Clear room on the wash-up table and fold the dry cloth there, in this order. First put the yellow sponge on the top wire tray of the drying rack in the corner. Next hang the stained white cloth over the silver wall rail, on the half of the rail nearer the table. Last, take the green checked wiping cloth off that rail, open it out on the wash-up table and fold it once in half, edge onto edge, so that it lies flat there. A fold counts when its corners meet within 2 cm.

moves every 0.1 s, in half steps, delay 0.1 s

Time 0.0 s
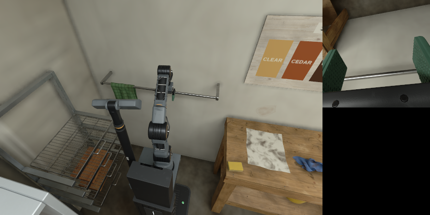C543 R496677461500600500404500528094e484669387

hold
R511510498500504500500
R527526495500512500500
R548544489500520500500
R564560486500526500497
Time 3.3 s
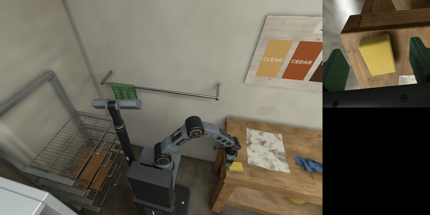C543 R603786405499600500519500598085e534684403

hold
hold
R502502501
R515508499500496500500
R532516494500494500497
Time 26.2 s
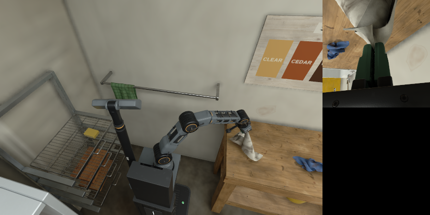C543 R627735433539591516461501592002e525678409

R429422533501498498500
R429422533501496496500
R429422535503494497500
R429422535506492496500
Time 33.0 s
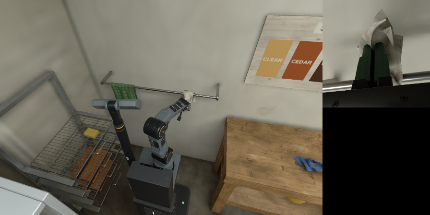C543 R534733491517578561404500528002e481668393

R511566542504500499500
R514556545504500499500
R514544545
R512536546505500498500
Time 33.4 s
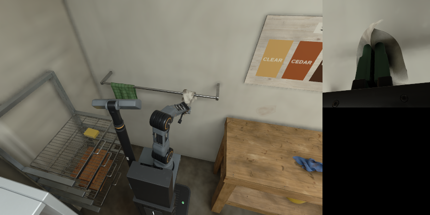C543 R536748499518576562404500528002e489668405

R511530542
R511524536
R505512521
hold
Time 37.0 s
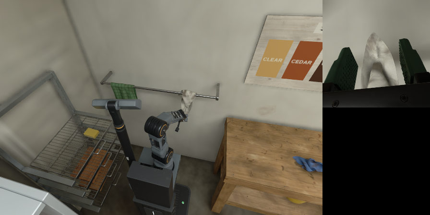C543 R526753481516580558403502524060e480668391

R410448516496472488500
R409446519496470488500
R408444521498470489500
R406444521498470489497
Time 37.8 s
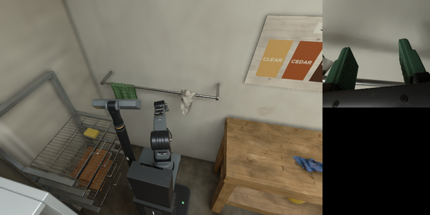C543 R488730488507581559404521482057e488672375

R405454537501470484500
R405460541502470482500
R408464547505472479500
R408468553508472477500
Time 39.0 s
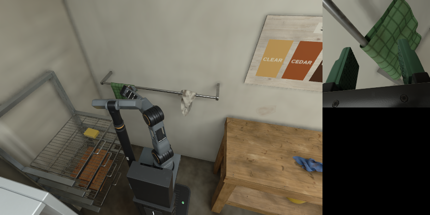C543 R430711521509568573452567444057e476670416

R418482561513476475500
R424484556512478477500
R438486546509482480500
R459490532507488486500
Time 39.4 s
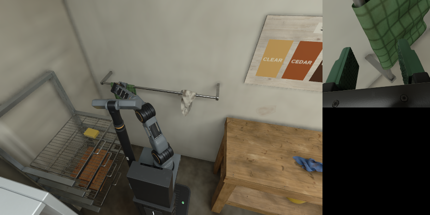C543 R412707534508560580475579444057e463676428

R480494516
R494498504503496499500
hold
hold
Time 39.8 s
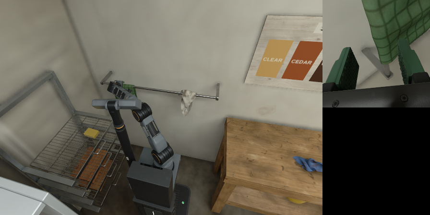C543 R406706538507557582484582445057e459680433

R493512521
R486524542
R481538561
R480542569
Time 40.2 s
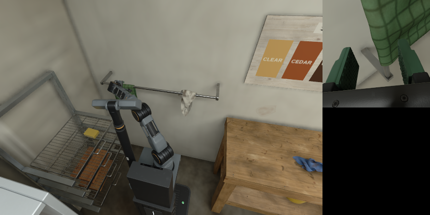C543 R405709542507556582484582445057e457682436

R487542568
R492538559
R499530546
R503522535
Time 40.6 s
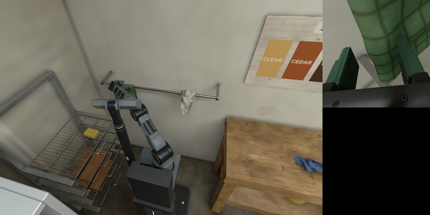C543 R402718556507557582484582445057e450694448

R502512520
hold
hold
hold
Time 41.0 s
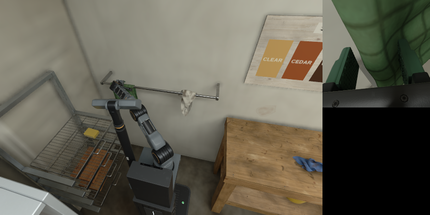C543 R402721561506556582484582445057e449699452

hold
R500500500500500500460
R501498498500500500460
R500500500500500500460
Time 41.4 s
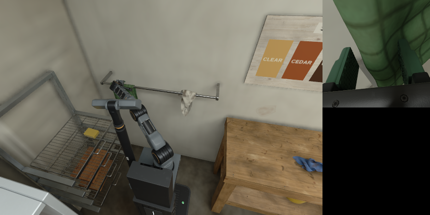C543 R402721561506556582484582445057e449699451

R500500500500500500460
R502500501500500500460
hold
hold
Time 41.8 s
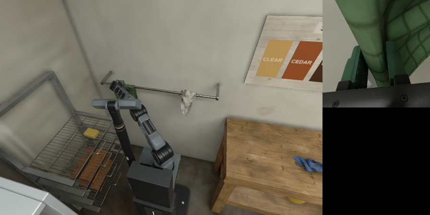C543 R402721561506556582484582445024e449699451

hold
hold
hold
hold
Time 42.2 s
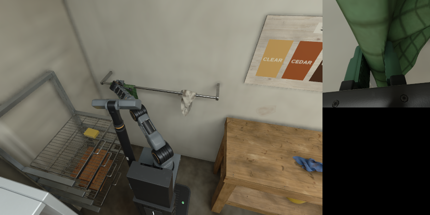C543 R402721561506557582485582445022e449699451

R500492494
R501488485
R500484481
R500482477
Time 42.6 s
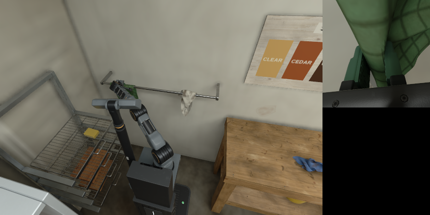C543 R402721561506557582485582445022e450698451

R500480475
R500480477
R499482478
R498482480
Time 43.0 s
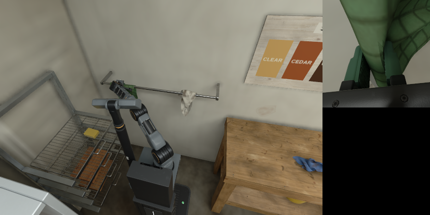C543 R402720559506557582485582445022e450696449

R498484482
R500502500
R504500506
R506502502
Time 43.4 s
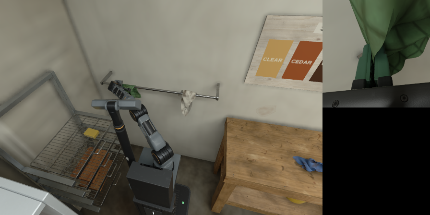C543 R401716555506556582484582445002e450693447

hold
hold
hold
hold
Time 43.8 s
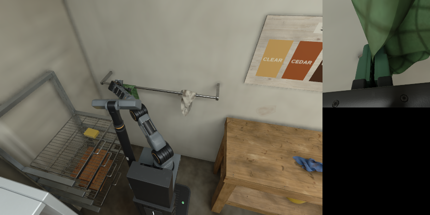C543 R402716555506556583484582445002e451693447

hold
hold
R499506502
R500496494
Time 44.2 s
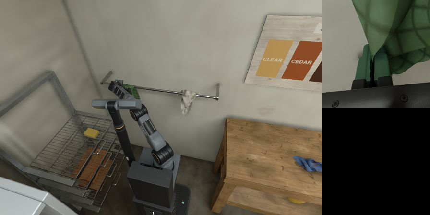C543 R402716555506556583484582445002e451693447

R498476480
R501450460
R504430440
R513424431
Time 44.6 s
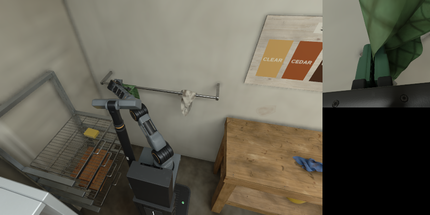C543 R402711551506556582484582445002e452689443

R525426428
R536430426495502502500
R548438423491506508500
R553454427485510512500
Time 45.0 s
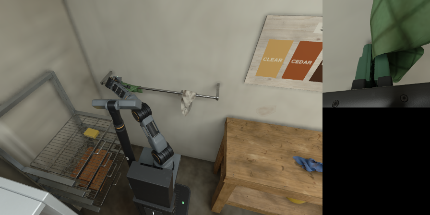C543 R406694535506557582483582445002e460679431

R553476438479514518500
R549492449473516523500
R546500459471516522500
R543504462473516523500
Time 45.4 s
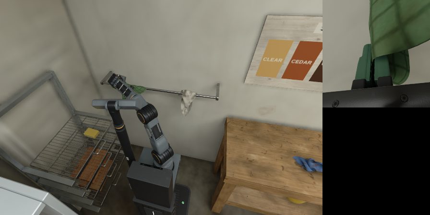C543 R417688521505568573468570436002e469672422

R540506463473516523500
R541504461473516524500
R541502461473516524500
R542502464473516523500
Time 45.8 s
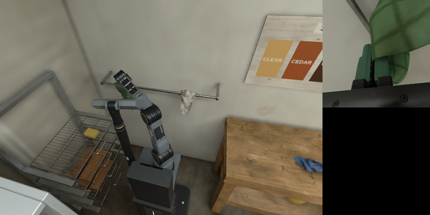C543 R426689513500582557449549429002e475670417

R542504464474516521500
R548506464474520521500
R557506463476522519500
R565508465480524516500
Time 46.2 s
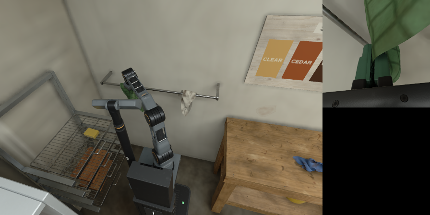C543 R436689505492591541433526430002e480669413

R571512465478528514500
R579514468482532511500
R586516472483534507500
R589518474486536504500
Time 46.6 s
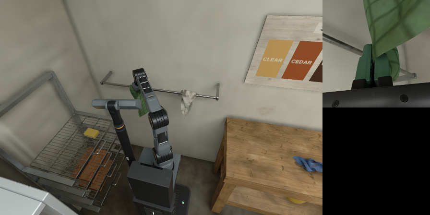C543 R452692497489595529418508443002e485668405

R591520474487536502500
R591520474487536500500
R593520477487536500500
R594520478487536500500
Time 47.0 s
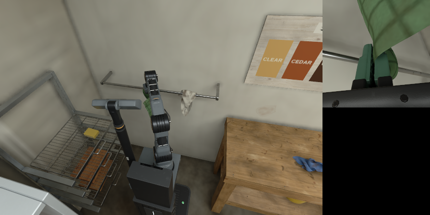C543 R472696491493597522406500467002e487668398

R594518478488536498500
R593520475488536498500
R593520477488536498500
R572514482490528499500
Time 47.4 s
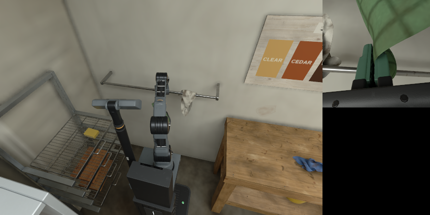C543 R492700486497599514400498493002e486668395

R535508491494514498500
hold
hold
hold
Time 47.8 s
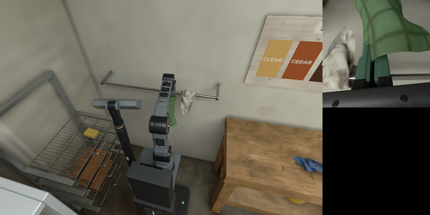C543 R502702483499600510400498506002e485668396

hold
hold
R538508488496516501500
R577516474491532501500
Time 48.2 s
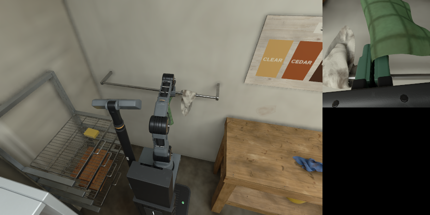C543 R501702483499599510400499506002e486668396

R593522464491538501500
R589522457492538499500
R586522452492538499500
R586522447494538500500
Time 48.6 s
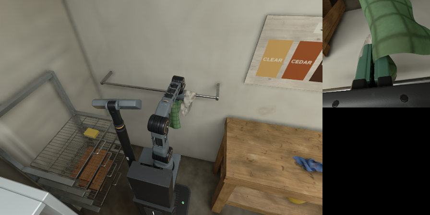C543 R519707476500600504405498531002e485668397

R585524443496538501500
R583526436496538499500
R581526431496538499500
R578526427498538499500
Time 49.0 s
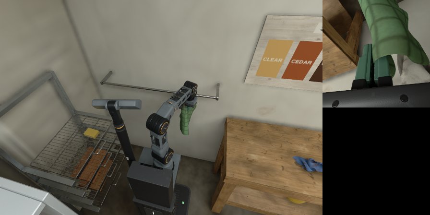C543 R538712463499600501418499557002e483668397

R578526427498538499500
R579524426498538499500
R579524426499538497500
R577526425499538497500
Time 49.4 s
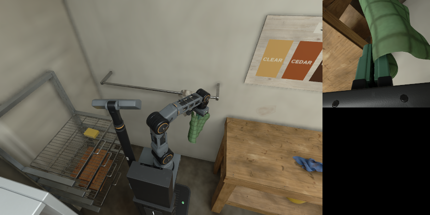C543 R555717447499600500437499578002e484668400

R577526425498538499500
R579524426498538499500
R577524425499536497500
R574526422499536497500
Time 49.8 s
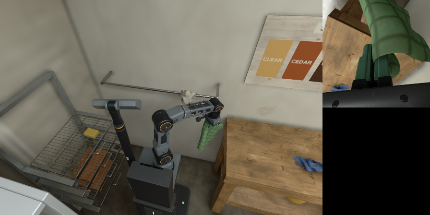C543 R572723431499600500462499592002e491668403

R572526421499534497500
R570524418499532497500
R567524415499530497500
R563526414499526496500
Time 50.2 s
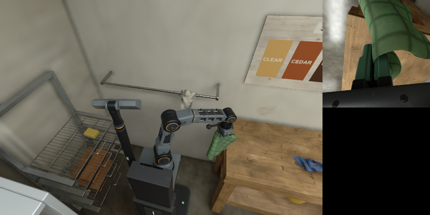C543 R587729413500600500486500599002e503669403

R560526411499524496500
R560524406499522496500
R556524405498520493500
R554524404498520493500
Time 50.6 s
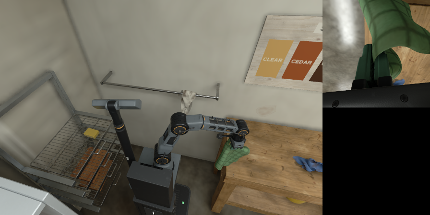C543 R600734394502600500504500600002e514673399

R552524404498518493500
R552524406498518493500
R551524408498518493500
R547522413498516495500
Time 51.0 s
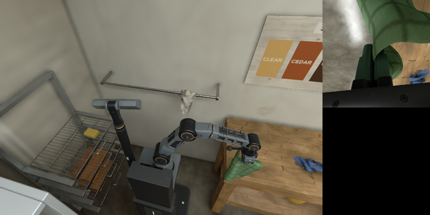C543 R611740373507600499518500598002e525678393

R539516431499512496500
R528512450499510496500
R513506475
R505502491
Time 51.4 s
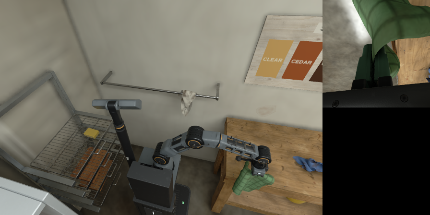C543 R619743358510600498528499596002e534685386

hold
hold
hold
hold
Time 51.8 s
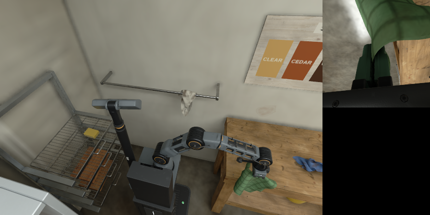C543 R620744357510599497528500596002e535686385

R499506502e500506500
R500518500e500518500
R500530500e500532500
R500540500e500540500
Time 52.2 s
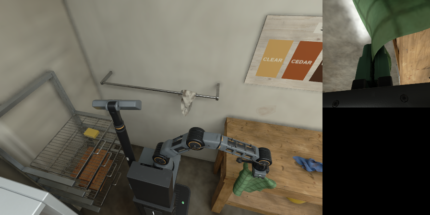C543 R620746357510599497528500596002e535688385

R500548500e500542500
R500552500e500542500
R500546500e500542500
R500540500e500540500
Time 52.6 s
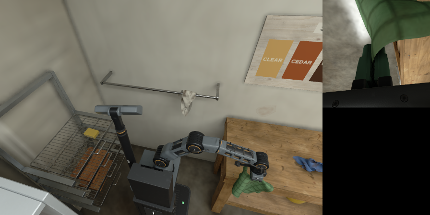C543 R620756357510599497528500596002e535697385

R499538502e500540500
R500540500e500540500
R498538499e500540500
R498540499e500540500
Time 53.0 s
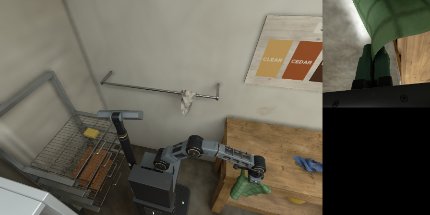C543 R620765357510599497528500596002e535706385

R500540500e500542500
R500540500e500542500
R500542500e500542500
R500540500e500542500
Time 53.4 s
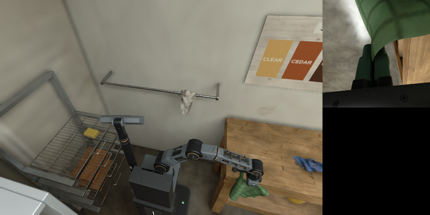C543 R620774357510599497528500596002e535715385

R500538500e500542500
R499532502e499542502
R499520502e499532502
R500508500
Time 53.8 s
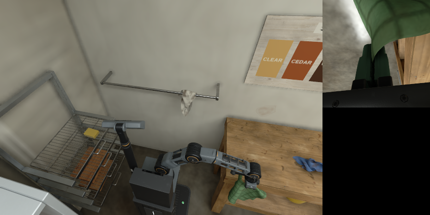C543 R620782357510599497528500596002e535724385

hold
hold
hold
hold
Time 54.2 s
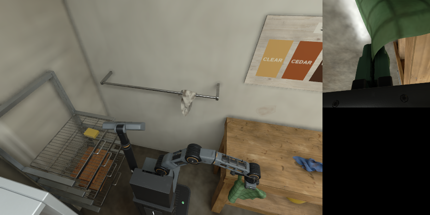C543 R620783357510599497528500596002e534726385

hold
hold
hold
hold
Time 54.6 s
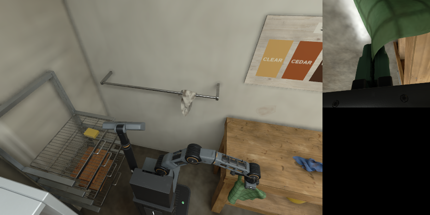C543 R620783357510599497528500596002e534726385

hold
hold
hold
hold
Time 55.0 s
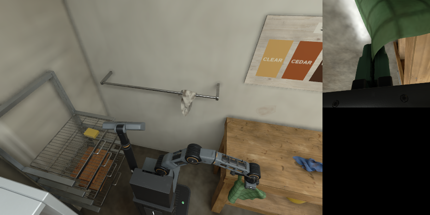C543 R620784357510599497528500596002e534726385

hold
hold
hold
hold
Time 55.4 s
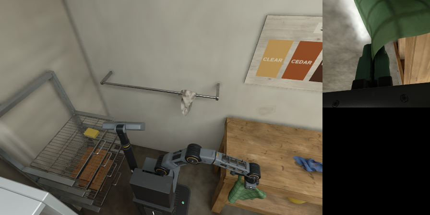C543 R620784357510599497528500596002e534726385

hold
R501500504
R509506522
R519512543
